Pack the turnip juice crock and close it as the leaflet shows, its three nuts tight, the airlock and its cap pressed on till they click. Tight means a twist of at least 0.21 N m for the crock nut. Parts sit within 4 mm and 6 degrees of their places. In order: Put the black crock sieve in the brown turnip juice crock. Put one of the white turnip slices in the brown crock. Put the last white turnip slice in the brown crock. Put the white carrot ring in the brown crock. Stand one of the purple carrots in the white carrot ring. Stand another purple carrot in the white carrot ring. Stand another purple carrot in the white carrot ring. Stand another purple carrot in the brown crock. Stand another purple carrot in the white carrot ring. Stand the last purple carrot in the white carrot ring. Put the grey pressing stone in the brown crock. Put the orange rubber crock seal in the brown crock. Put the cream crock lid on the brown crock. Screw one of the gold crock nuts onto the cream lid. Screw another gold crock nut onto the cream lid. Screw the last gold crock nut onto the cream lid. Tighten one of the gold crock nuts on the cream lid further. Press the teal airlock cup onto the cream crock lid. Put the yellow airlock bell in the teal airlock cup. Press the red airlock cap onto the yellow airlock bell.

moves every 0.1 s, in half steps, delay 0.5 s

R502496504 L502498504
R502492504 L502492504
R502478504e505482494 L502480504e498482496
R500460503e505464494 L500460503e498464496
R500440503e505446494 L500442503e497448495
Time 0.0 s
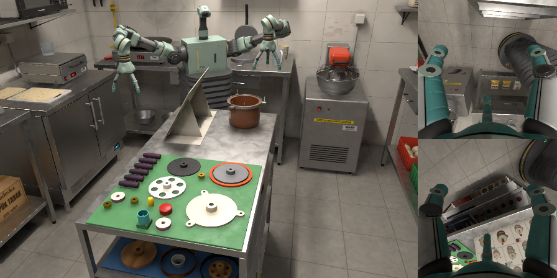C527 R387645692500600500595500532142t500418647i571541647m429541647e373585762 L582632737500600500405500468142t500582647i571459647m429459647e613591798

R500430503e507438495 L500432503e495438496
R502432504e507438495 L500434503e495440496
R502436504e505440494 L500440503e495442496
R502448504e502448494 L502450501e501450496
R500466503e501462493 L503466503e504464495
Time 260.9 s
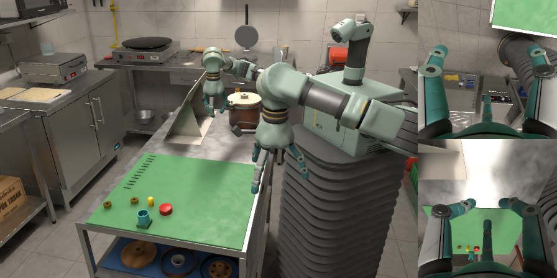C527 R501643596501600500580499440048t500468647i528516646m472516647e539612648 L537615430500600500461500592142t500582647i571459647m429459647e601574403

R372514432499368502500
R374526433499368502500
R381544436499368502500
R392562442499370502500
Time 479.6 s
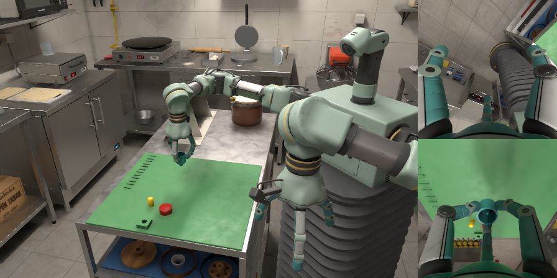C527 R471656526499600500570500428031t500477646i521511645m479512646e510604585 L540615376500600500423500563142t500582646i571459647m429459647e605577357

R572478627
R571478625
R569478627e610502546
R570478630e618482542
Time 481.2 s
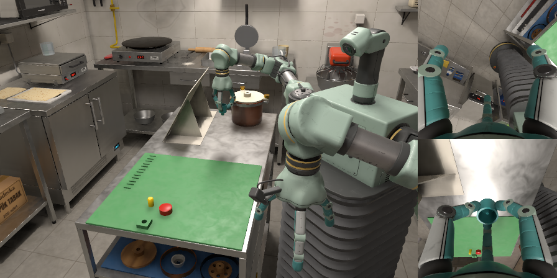C527 R514643613500600499570499428032t500477646i520512645m479512646e581603621 L540615376500600500423500563142t500582646i571459647m429459647e604577357

R575478632t500516493i481490490m521487488e506470492
R574478628t500514494i483491492m519488490
R572482624t500516493i481490490m521487488
R565488613t500518491i478489488m523485486
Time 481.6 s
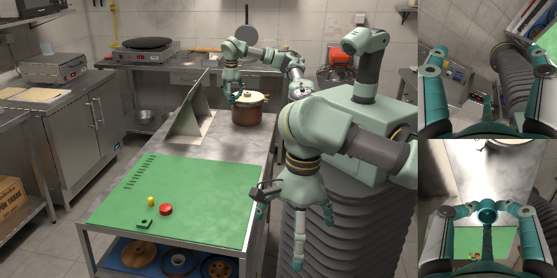C527 R525639635500600499570499428032t500477646i520512645m478512646e592598620 L540615376500600500423500563142t500582646i571459647m429459647e604577357

R550498585503500500500t500520490i476487486m525484484
R532508552
R515510525
R508506509t500517492i479489489m522485487
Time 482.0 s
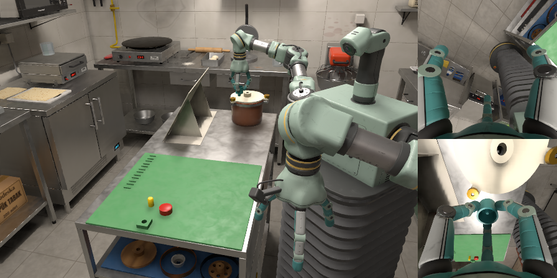C527 R537636657500600499570499428032t500477646i520512645m479512646e594592618 L540615376500600500423500563142t500582646i571459647m429459647e604577357

Rt500513495i484492493m517488491
hold
hold
Rt500514494
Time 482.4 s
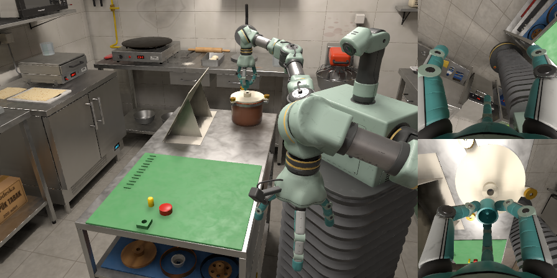C527 R545636673500600500569500428031t500477645i520512645m479512645e588589618 L540615377500600499423500563142t500582646i571459647m429459647e604577357

hold
R500496497
hold
hold
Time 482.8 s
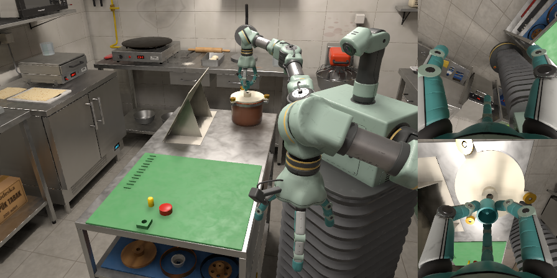C527 R546637674500600500569500428032t500476646i520512645m479512646e588590619 L540615376500600500423500563142t500582646i571459647m429459647e604577357

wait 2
R510498503503500500500
R516500508
R518506510504500498500
R515510507
R510508503
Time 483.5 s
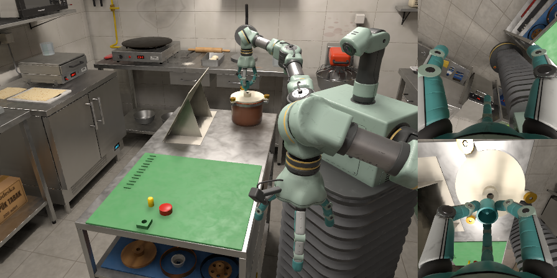C527 R545637674500600500569500428032t500476646i520512645m479512646e588590619 L540615376500600499423500563142t500582646i571459647m429459647e604577357

hold
hold
R503498500
hold
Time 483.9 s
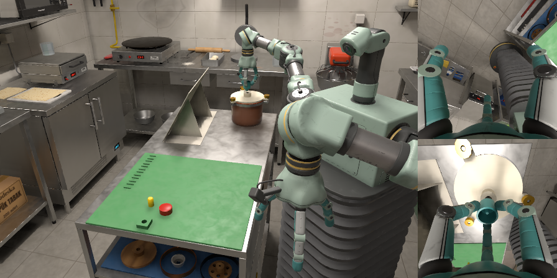C527 R547637675501600502569501428032t500476646i520512645m479512646e589590619 L540615376500600500423500563142t500582646i571459647m429459647e604577357

hold
R501500498502500501500
R501504498
R501510498
R503512500i484491493
R504512498
R504512498
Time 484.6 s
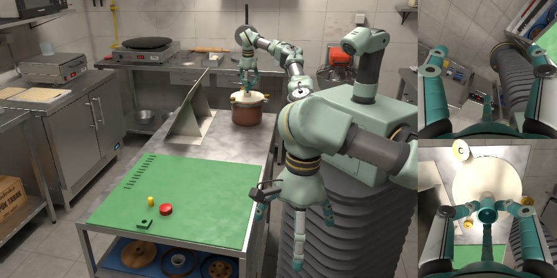C527 R548639675501600502569501428032t500476646i520512645m479512646e589591619 L540615376500600500423500563142t500582646i571459647m429459647e604577357

R503512497
R501512498
R501512498e500518503
R501512498
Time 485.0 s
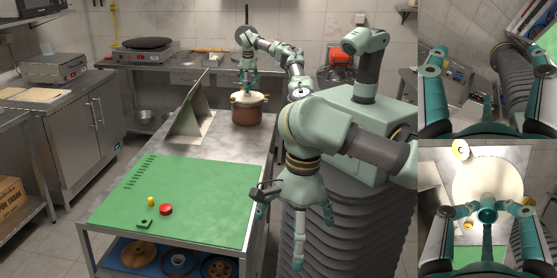C527 R548640675501600503569501428032t500476646i521512645m479512646e590592619 L540615376500600500423500563142t500582646i571459647m429459647e604577357

R500512500
R500510500t499515493i483491491m517487490
R500508500500500500500t499517492i480489490m520486489
Rt499519491i478488488m522484487
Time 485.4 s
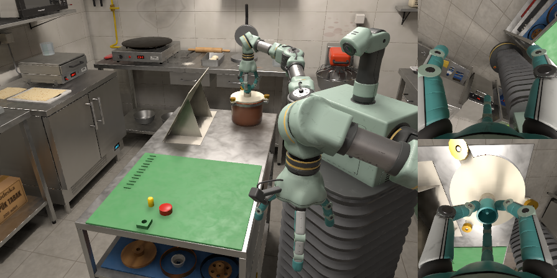C527 R548643675501600503569501428032t500476646i521511646m479512646e591594619 L540615376500600499423500563142t500582646i571459647m429459647e604577357

Rt499521490i476487487m524484486
hold
hold
Rt499516493i481489490m520486489
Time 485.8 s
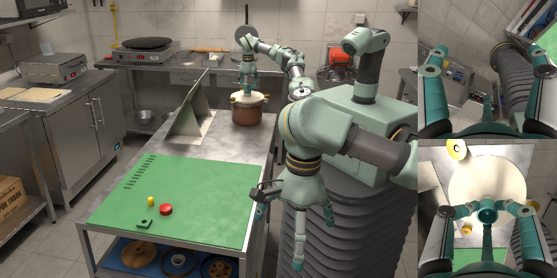C527 R548644675501600503569502428032t500477646i521511645m479512645e591596620 L540615376500600500423500563142t500582646i571459647m429459647e604577357

Rt500506499i489494497m511491496
Rt500481507i512507506m488505506
Rt500459506i536522505m464520505
Rt500447500i540524503m460524503
Rt500464495i537522496m463523496
Rt500480495i522512495m478514495
Rt500493497
Rt500497499
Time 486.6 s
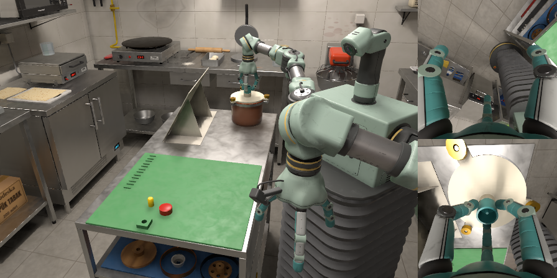C527 R548645675501600503569502428045t500467650i526514649m474513649e591596620 L540615376500600500423500563142t500582646i571459647m429459647e604577357

Rt500498499
hold
R501498493
R495498468
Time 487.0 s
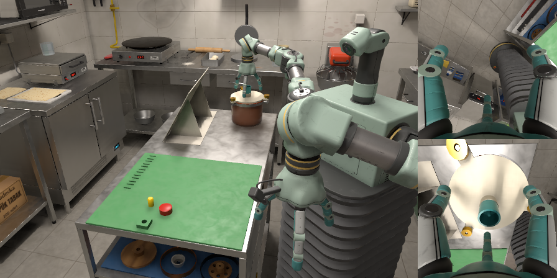C527 R547646675501600503569501428142t500420648i568539648m431539648e591597620 L540615377500600499423500563142t500582646i571459647m429459647e604577357

R488496436t500507500i495498499m505497499
R479496400t500513500i490495499m510494499
R473498375t500512500i491495499m509495499
R468502362500498500500t500509500i491495500m509495500e548522492
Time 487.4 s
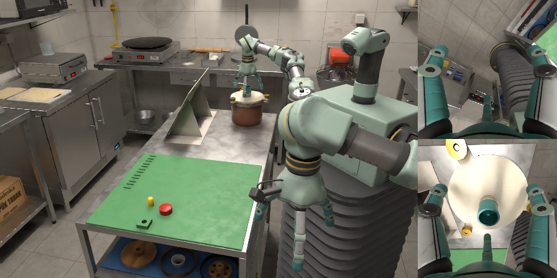C527 R547645675501600503569502428142t500417646i571540647m429541647e591596620 L540615376500600499423500563142t500582646i571459647m429459647e604577357

R466504358t500506500i490494500m511494500e535530495
R462504357497498500500t500505500i490494500m511494500e513530500
R460502356497498500500t500505500i491494500m510494500e500528503
R456500355t500506500i490494500m510494500e482522506
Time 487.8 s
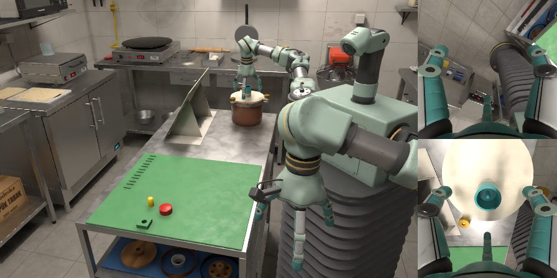C527 R545645665501600504569502428129t500427647i563536647m437536647e597597619 L540615376500600499423500563142t500582646i571459647m429459647e604577357

R452498357497498500500t500507500i490494500m510494500e466526510
R451498358497498500500t500509500i490494499m510494498
R449498360t500509500i490494494m510494493
R449500360497498500500t500509500i489494490m510494490
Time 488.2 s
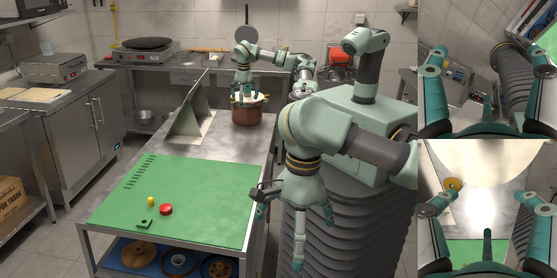C527 R539646642501600504570502429106t500436647i552530647m449530647e604601618 L540615376500600499423500563142t500582646i571459647m429459647e604577357

R449502360t500508500i489494488m511494489
R451502361497496500500t500512494i490495491m510494492
R448500364t500512491i492496496m503498496
R446500367t500511488i497499498m502499498
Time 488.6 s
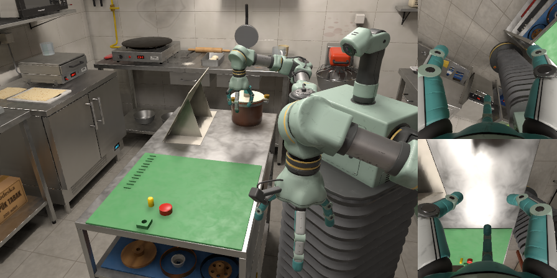C527 R531646618501600504571502430081t500445647i540523646m461522645e600605619 L540615376500600499423500563142t500582646i571459647m429459647e604577357

R442498369499498502500t500512491i498498500m503498500
R439496372t500509495i499499500m503498500
R436496373499498502500t500503502i496497499m503498499
R429498375497498500500t500493504i499500500m501500500
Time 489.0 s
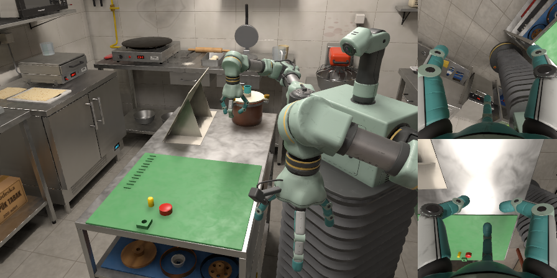C527 R523647595501600503572501430051t500459644i526515633m474515633e586608621 L540615376500600499423500563142t500582646i571459647m429459647e604577357

R425500377t500499499
R421498378497498500500
R418498379t500504497
R414500378499496502500t500504499
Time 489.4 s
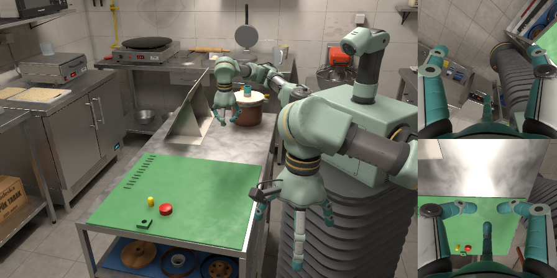C527 R513647574501600503573501431038t500472633i523513633m477513633e564610619 L540615376500600499423500563142t500582646i571459647m429459647e604577357

R411502378e374486404
R409502381e385482398
R405500386499498502500e396486397
R403500392e405488391
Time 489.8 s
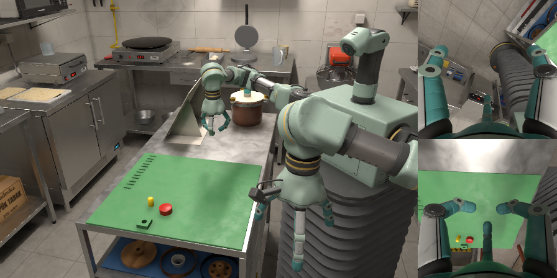C527 R500648553501600502573501432038t500470633i522513633m478513633e539609611 L540615376500600499423500563142t500582646i571459647m429459647e604577357

R403500394499498502500
R403502394
R403506394497498503500
R403514394
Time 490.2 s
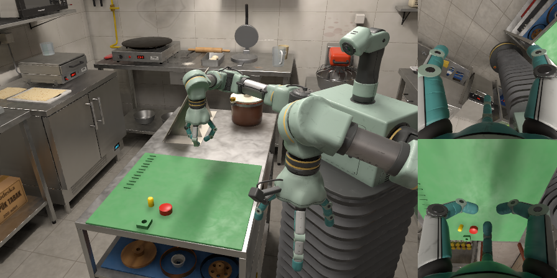C527 R485648533501600502574500433036t500474633i522513633m478513633e518606595 L540615376500600499423500563142t500582646i571459647m429459647e604577357

R402524396499498502500
R404538400500498503500
R409554409500498503500
R423574427
